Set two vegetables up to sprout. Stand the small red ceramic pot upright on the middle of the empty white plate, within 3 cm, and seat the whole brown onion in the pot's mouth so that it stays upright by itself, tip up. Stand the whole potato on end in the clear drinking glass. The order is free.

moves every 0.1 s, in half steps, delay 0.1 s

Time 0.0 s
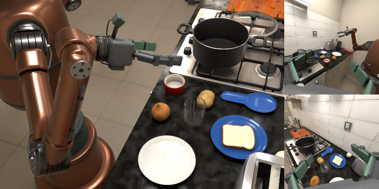C546 R509630419588537531543469415138e421682372 L472644586535508407407515466138e386699639

hold
R499504504
R500510510500500502496
R502524525501500504500
R501540539503500507493
R502560557505500509500
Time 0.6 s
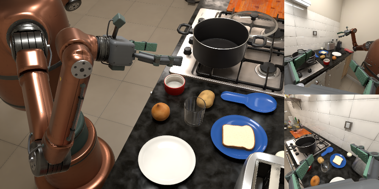C546 R509632421587538531543470415133e421683372 L472644586535508407407515466138e386699639

R503576572504500511497
R505588584504500513500
R506596594503500515497
R505600596505500515500
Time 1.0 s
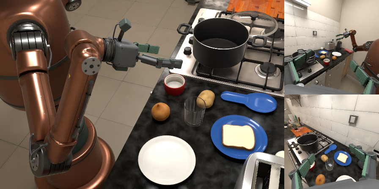C546 R510643431585542531544474414128e420686374 L472644586535508407407515466138e386699639

R505602598505500515497
R503602598505500515500
R503602598505500515497
R505602598505500517500
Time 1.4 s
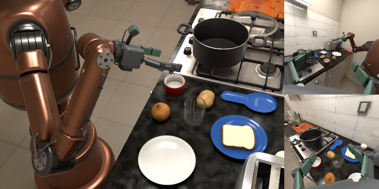C546 R511662449581549532546481413121e423690377 L472644586535508407407515466138e386699639

R505602598507500518497
R505602598505500517500
R505602596505500515500
R506602592505500515500e540544548
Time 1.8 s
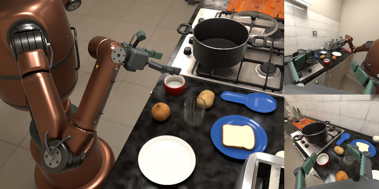C546 R512677463577554533546487412116e428693380 L472644586535508407407515466138e386699639

R505604588505500515500
R507604576505500515500
R509604565505500515503
R510594546504500513500
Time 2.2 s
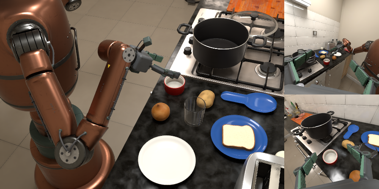C546 R514696479572560534547494412116e434702390 L472644586535508407407515466138e386699639

R509584530504500511500
R507566516503500509495
R507548507
R504528503501500504500
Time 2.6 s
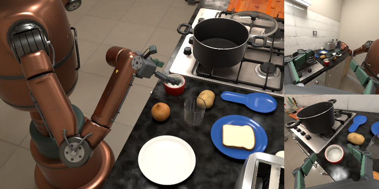C546 R515708484569563535547499412118e432707393 L472644586535508407407515466138e386699639

R502514500
hold
hold
hold
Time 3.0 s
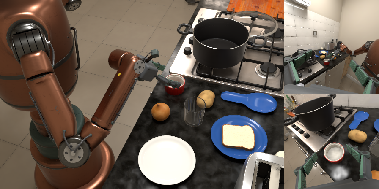C546 R516712485568564536547500412114e431708393 L472644586535508407407515466138e386699639

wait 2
R504508501
R508518501
R515536505
R521548506
R523554508
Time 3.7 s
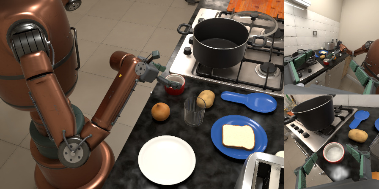C546 R517714485568564536547500412114e431709394 L472644586535508407407515466138e386699639

R521552508
R515538507
R509526504
hold
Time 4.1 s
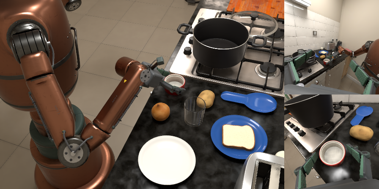C546 R520723486567565536547500412114e429711396 L472644586535508407407515466138e386699639

hold
hold
hold
R500500500500500500460
R500500500500500500460
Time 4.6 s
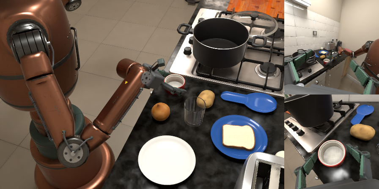C546 R521724486568564536547500412114e428712396 L472644586535508407407515466138e386699639

R500500500500500500460
R500500500500500500460
R500500500500500500460
hold
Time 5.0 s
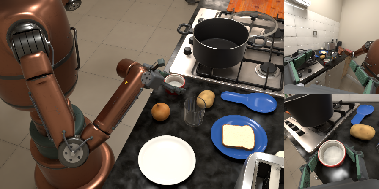C546 R521725486568564536547500412091e428712396 L472644586535508407407515466138e386699639

hold
hold
hold
hold
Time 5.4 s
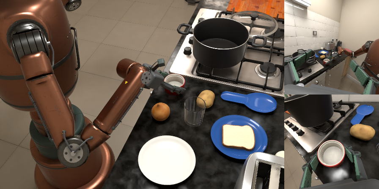C546 R521724486568564535547500412087e428712396 L472644586535508407407515466138e386699639

R498494502
R498486500
R499466496
R498442487500504500500
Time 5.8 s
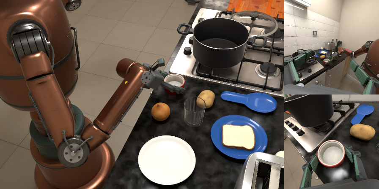C546 R521724487567565536547500412086e429712396 L472644586535508407407515466138e386699639

R496418475500508500500
R495398460500514500500
R493394448500518500500
R492398444500520498500
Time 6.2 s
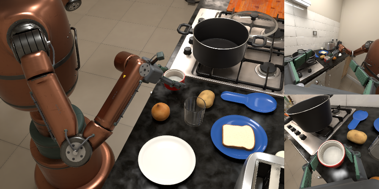C546 R521713483569565533544500410086e433708395 L472644586535508407407515466138e386699639

R491416448500520498500
R493438460500516500500
R496460475500510500500
R499480486
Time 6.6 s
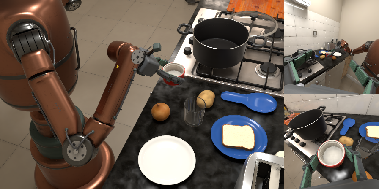C546 R519698475572564526534500406086e437703392 L472644586535508407407515466138e386699639

R499492494
hold
hold
hold
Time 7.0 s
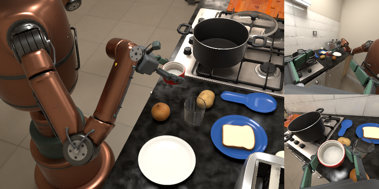C546 R519696473572564525532500405086e438701392 L472644586535508407407515466138e386699639

R497498491498502500500
R496498479498506500500
R494498456500510500500
R491498437500514500500
R487498410500520500500
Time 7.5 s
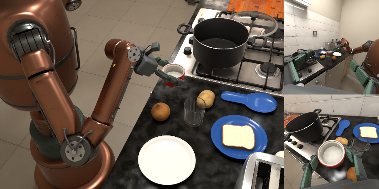C546 R518696467574564521528500404086e435701389 L472644586535508407407515466138e386699639

R483500389500526500500e425502466
R480500374500530500500
R479500366500532500500
R478498362498532500500
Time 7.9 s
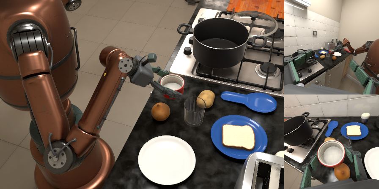C546 R515696448576564510513501401086e421701383 L472644586535508407407515466138e386699639

R478500360498534500500
R478502362498534500500
R479508366500534500500
R480520374500532500500
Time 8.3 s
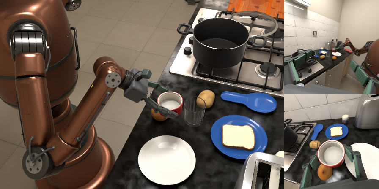C546 R512696428577564498497500400086e410701380 L472644586535508407407515466138e386699639

R482534383500532500500
R482552393498530500500
R485564404498530500500
R486576418498526500500
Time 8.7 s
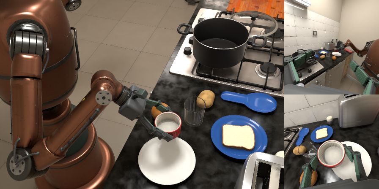C546 R510702409575564485480500402086e397703380 L472644586535508407407515466138e386699639

R488580433500524500500
R491578450500518500500
R492570464500512500500
R496556479500508500500
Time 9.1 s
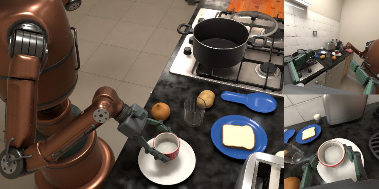C546 R508716397572564474466500406086e385709386 L472644586535508407407515466138e386699639

R495544491
R498528498
R498518500500500500519
hold
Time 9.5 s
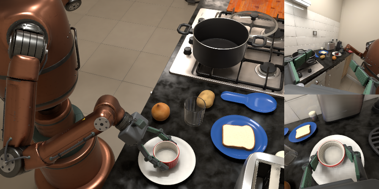C546 R507722396572564473465500406086e382711388 L472644586535508407407515466138e386699639

hold
hold
R500500500
hold
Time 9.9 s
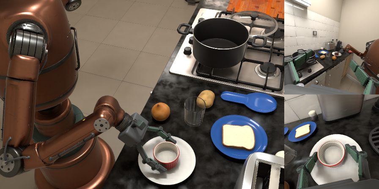C546 R507723396572564473465500406106e381711389 L472644586535508407407515466138e386699639

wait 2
R496492501
R491484503
R486470508500498500500
R482458511500494500500
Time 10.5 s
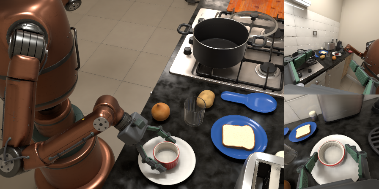C546 R507722396572564473465500406106e381711388 L472644586535508407407515466138e386699639

R478444519500488502500
R478434522500482502500
R480434531500472502500
R485438536500466500503
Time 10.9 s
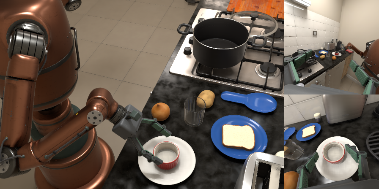C546 R503711400574565480474500403106e381705384 L472644586535508407407515466138e386699639

R492448545500458500503
R495458550500454500495
R496472558500452500500
R495482562500452500494
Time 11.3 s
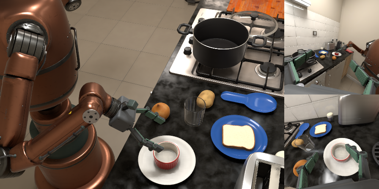C546 R502704407576565496495500400104e379700380 L472644586535508407407515466138e386699639

R494490568500452500500
R494496570500452500500e499476486
R493498574500452500500
R493500574502452500497
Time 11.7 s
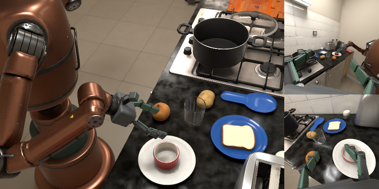C546 R501702418574565516522499403101e379695377 L472644586535508407407515466138e386699639

R493500574502452500500
R493504574502452500500
R494506570500452500500
R492508568500454500500
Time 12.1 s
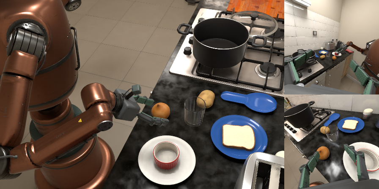C546 R500703430566566536548500412098e381693375 L472644586535508407407515466138e386699639

R494510558500460500500
R493510550502466500500
R496508536502476500500
R496506524500484500500
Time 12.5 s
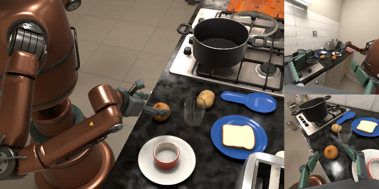C546 R499705440556566551568500426098e388693374 L472644586535508407407515466138e386699639

R498502512500492500500
R499500506
hold
hold
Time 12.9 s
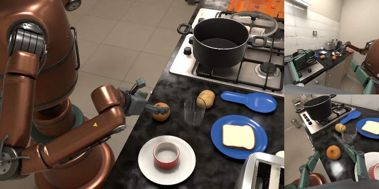C546 R498705442554566553570500429098e389693374 L472644586535508407407515466138e386699639

hold
R502506502
R505514505
R511528508
R514538513
R515550517
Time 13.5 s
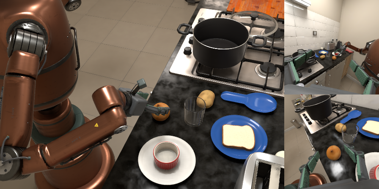C546 R499707443554565553570500429098e389694374 L472644586535508407407515466138e386699639

R517552519
R517548517
R514540513
R508528510
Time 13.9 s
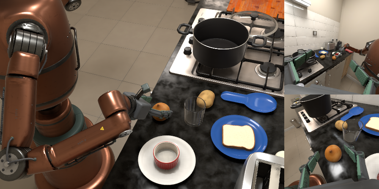C546 R502716446554566553570500429098e391698377 L472644586535508407407515466138e386699639

R505516505
R502508502
hold
hold
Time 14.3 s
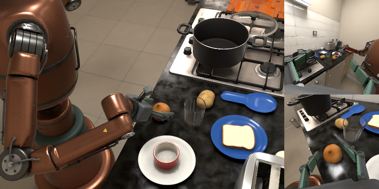C546 R503719447554565553570500429098e391700378 L472644586535508407407515466138e386699639

R500500500
hold
hold
R500500500500500500460
R500500500500500500460
R500500500500500500460
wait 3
